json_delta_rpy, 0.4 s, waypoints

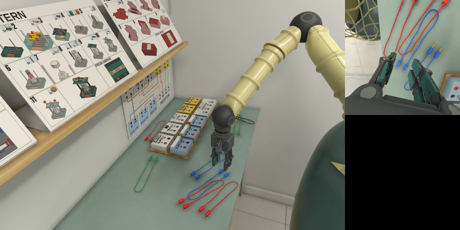R 529 -21 932, 1 -4 -100, 98 21 0, 41. Base. Camera 14 616 1647, 69 -52 -51, -63 -77 -6

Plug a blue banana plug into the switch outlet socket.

{"arm": {"position": {"x": 3.7, "y": -18.1, "z": -52.4}, "rotation": {"roll": -0.7, "pitch": -0.3, "yaw": -12.9}, "grip": 0.33}, "base": {"forward": 0.1, "left": 0.0, "turn_left": 0.0}}
